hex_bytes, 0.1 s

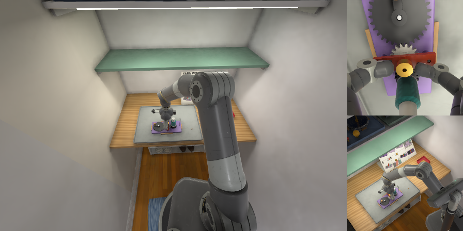R -50 726 548, 0 100 0, 10 0 99, 30, tips 0 -29 157, 30 110 169, 0 24 159, -30 109 169. Base. Camera 786, 0 75 66, 100 0 0

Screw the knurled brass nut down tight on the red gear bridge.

7F87FF7FD8027FF552D468007EC80080080C7F480080080080080D7F3800800800
